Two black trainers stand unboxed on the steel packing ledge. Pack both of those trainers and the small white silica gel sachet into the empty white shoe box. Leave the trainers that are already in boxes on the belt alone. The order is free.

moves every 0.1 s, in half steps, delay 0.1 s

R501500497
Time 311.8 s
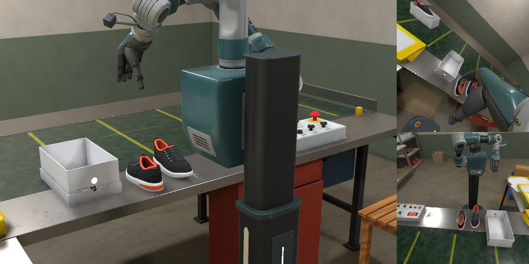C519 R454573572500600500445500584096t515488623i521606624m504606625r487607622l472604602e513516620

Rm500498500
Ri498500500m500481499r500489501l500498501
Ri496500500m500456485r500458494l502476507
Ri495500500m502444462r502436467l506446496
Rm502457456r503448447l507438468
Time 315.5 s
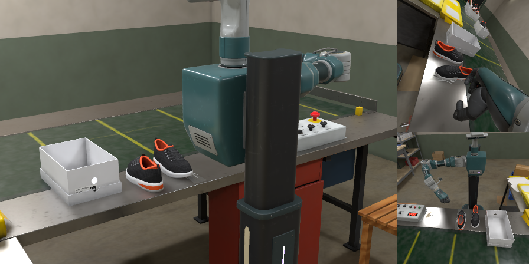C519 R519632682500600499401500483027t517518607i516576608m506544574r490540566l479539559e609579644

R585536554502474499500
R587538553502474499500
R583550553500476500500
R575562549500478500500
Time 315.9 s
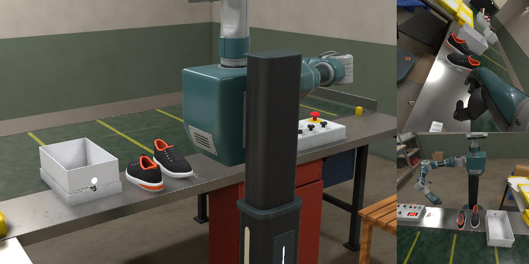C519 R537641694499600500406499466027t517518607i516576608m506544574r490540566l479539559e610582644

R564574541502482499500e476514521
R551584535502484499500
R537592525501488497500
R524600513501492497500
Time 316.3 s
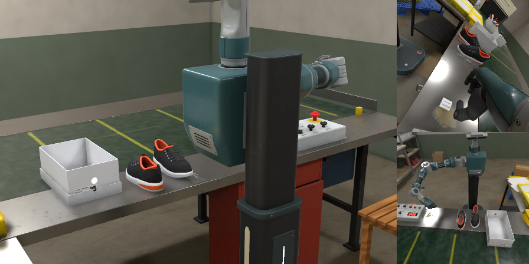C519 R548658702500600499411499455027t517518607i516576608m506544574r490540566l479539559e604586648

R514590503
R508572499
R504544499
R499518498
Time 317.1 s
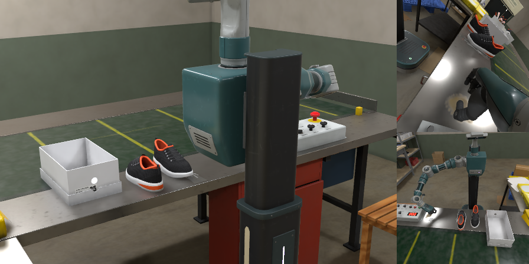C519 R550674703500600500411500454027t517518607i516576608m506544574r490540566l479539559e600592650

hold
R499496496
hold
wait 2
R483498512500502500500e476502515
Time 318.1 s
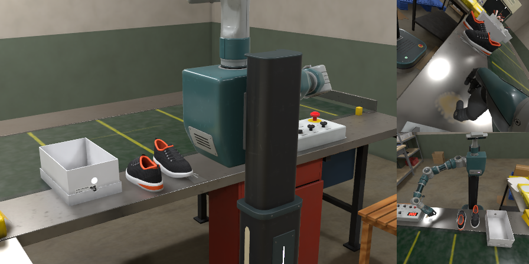C519 R543674710500600500409500458027t517518607i516576608m506544574r490540566l479539559e589594656

R467496533502506499500
R483496517
hold
hold
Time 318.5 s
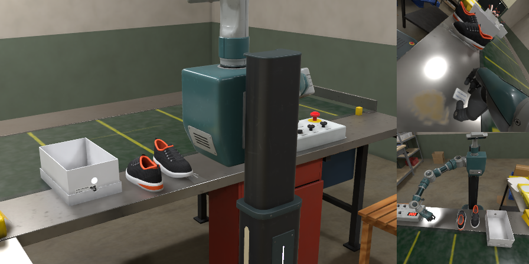C519 R537674717500600500408500461027t517518607i516576608m506544574r490540566l479539559e582596658

hold
hold
R502500499
R503504501
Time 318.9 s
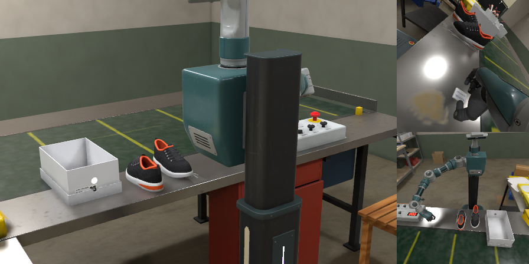C519 R537674717500600500408500461027t517518607i516576608m506544574r490540566l479539559e582596658

R503506501
R503506501
R503506501
R503506501
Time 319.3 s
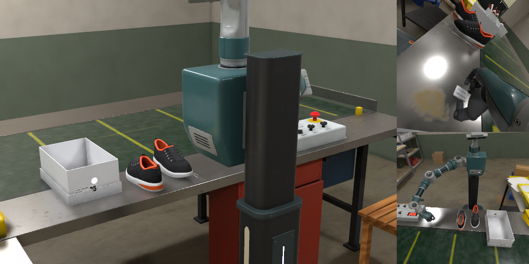C519 R538676718500600500408500461027t517518607i516576608m506544574r490540566l479539559e579597659

R502508499
R503508497
R501510496
R499510496
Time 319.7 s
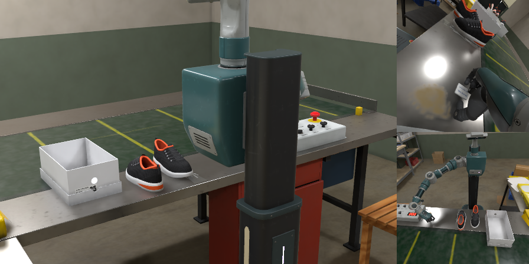C519 R538678718500600500408500461027t517518607i516576608m506544574r490540566l479539559e578599659

R499510496
R499498496t499500500
Rt499500500i499501500
hold
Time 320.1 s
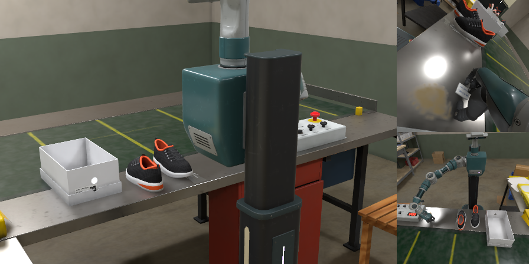C519 R538679718500600500408500461027t516518607i516576608m506544574r490540566l479539559e577599659

R501498496
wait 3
Rt501505499i500495500
hold
Rt501505500
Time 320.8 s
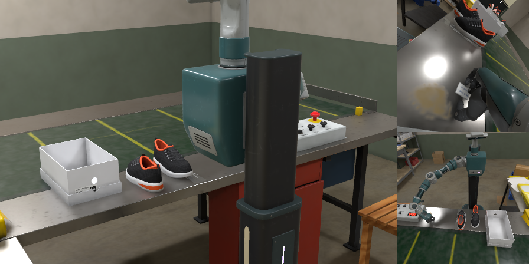C519 R538679718500600500408500461024t516520606i516574607m506544574r490540566l479539559e577599659

Ri500495500
R501498496i500495500
Rt500499500i501495500
Rt499495500i500495500m500500501
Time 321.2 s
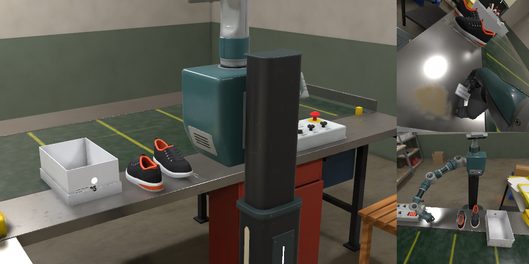C519 R538679718500600500408500461018t517523607i517568607m506544574r490540566l479539559e578599659

R499498496i500495500
Ri501495500
Rt500499500i501495500
Ri500495500
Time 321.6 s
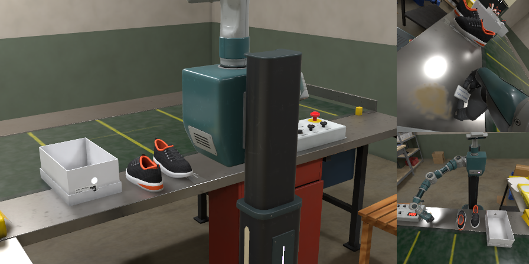C519 R538679718500600500408500461020t516519607i518563608m506544574r490540566l479539559e577599659

Ri500495500
Rt500503499i500499499
R501500496t501507498i501496497m500500497r500500498l500500498
R501502497t501511498i502493496r500500497
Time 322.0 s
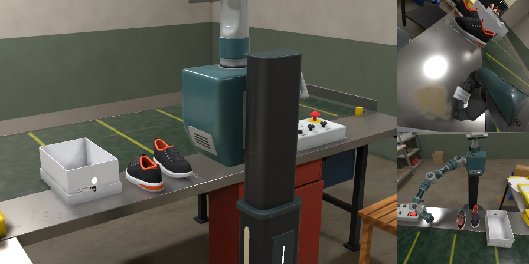C519 R538679718500600500408500461017t516520606i518561607m506544574r490540566l479539559e577599659

Rm500500497l501500497
R499502496t500508497i502489495m500500497r500500497
Ri501489495m500500497r500500497l501500497
Rm500500497
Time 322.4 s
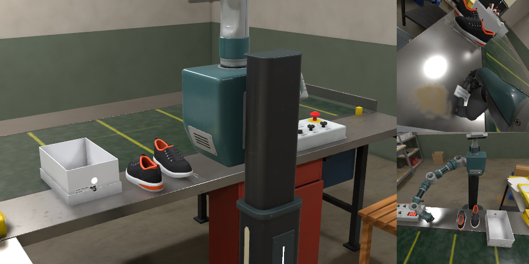C519 R538679719500600500408500461013t518525607i519562608m506544570r490540562l480539556e577600659

Rt499505497m500500497r500500497l500500498
Rm500500497r500500497l500500498
R501496496
R501486496m500500497r500501498l500501498
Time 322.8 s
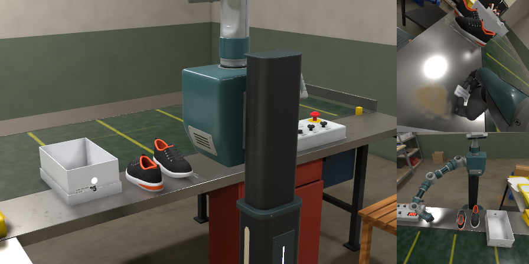C519 R538679718500600500408500461012t518526607i518562608m506544566r490539559l479539553e577600659

R499466496
R499446496
R495424493t498504497m500501498r499501499l500501499
R489406487
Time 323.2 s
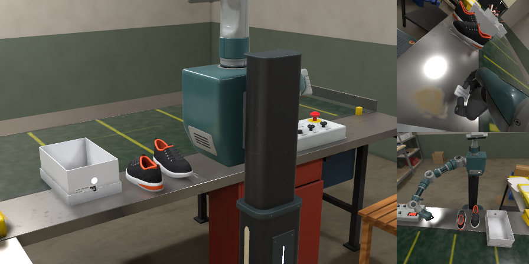C519 R538667718500600500408500461012t518526607i518562609m506544563r490541557l479541552e583594658

R475396477e536450493
R461400467498498501500r500501499l500501499e528452494
R444414456
R432428446497498499500
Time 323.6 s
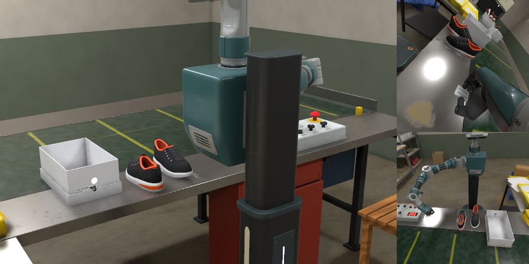C519 R531650713500600500408500460013t517526607i518562609m506545563r490542556l478542551e590585656

R421446439497496499500r500502499
R414468433498496501500
R407486430500496500500e486492507
R406494428500496500500e480492509
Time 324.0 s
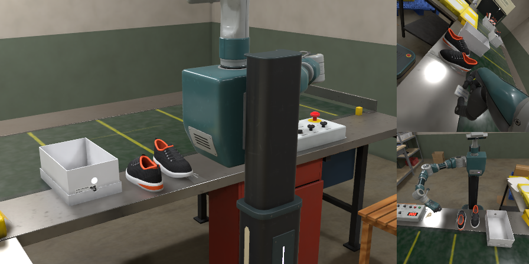C519 R514642700501600499409500458013t517526607i518562609m506545563r490543556l478542551e590582656

R406498428498496501500e472496512
R408500429498496501500e467500514
R409498431e459500517
R408500429500496500500e453500517
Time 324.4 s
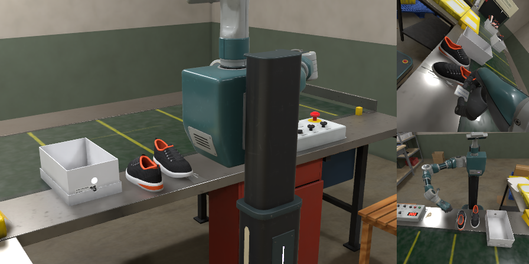C519 R495642686501600498410500455013t517526607i518562609m506545563r490543556l478542551e583581659

R408500429498496501500e449500516
R406500428498496501500e442500517
R406500428500496500500e436498517
R407498430500496500500t497503497i502488493e431498514
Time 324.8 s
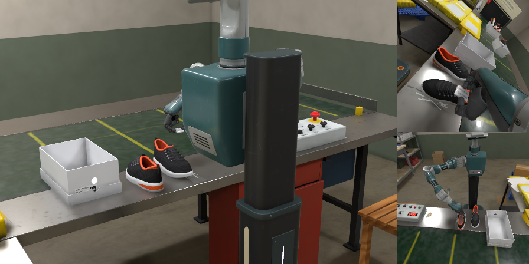C519 R475643671502600498412500453012t517526607i518562609m506545563r490543556l478542551e571580663

R407496430500496500500t498506497i503485493e426496512
R407496430498496501500e421496510
R406498428
R408496429500496500500
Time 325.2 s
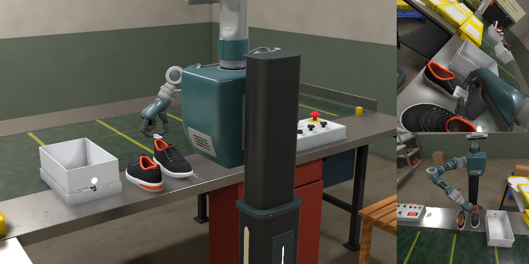C519 R456642657502600497413500451012t517525609i520561609m506545563r490543556l478542551e554579665

R410496428
R408498427501496502500e409498490
R408500429499496503500e407496485
R411498430500496500500
